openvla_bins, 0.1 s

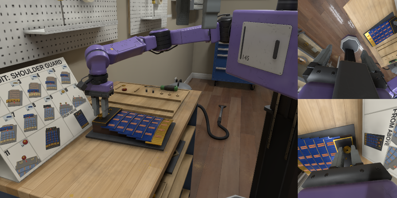R -183 52 912, -1 93 36, -95 -11 27, 25. L 95 -162 497, -1 93 36, -36 -34 87, 94. Base. Camera 462, 1 -93 -36

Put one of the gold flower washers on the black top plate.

128 130 128 128 127 128 57 128 128 128 128 128 128 255 128 128 128
